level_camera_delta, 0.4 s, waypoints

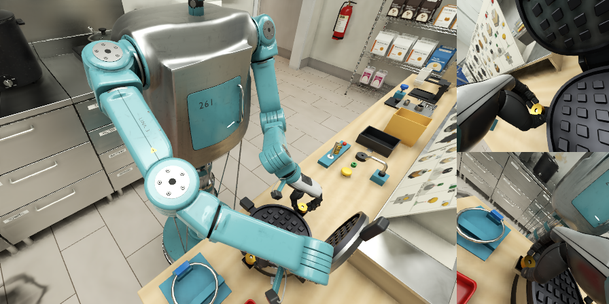R 81 602 260, -4 100 6, -61 -7 79, 25, tips 13 24 124, 21 65 125, 4 64 125. L 258 601 418, 7 100 0, -100 7 5, 25, tips 16 -25 124, 21 -65 125, 4 -65 126. Base. Camera 1495, 3 67 74, 100 -4 0

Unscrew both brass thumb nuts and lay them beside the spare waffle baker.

R500495501500579500512t502493500i500509500m500509500 L500495499501580500512t499507500i500491500m500491500
